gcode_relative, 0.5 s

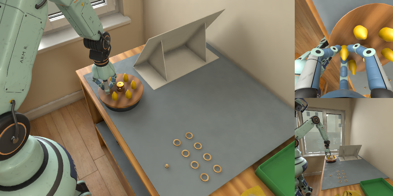R 359 242 81, 0 0 -100, 67 -74 0, 17, tips 0 -15 146, 14 8 146, -15 9 145. Base. Camera 144 -459 844, 33 56 -76, 85 -52 -1

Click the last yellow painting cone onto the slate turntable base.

G91 G1 X0.2 Y0.2 Z10.2 A0.0 B0.0 C0.0 S2.3
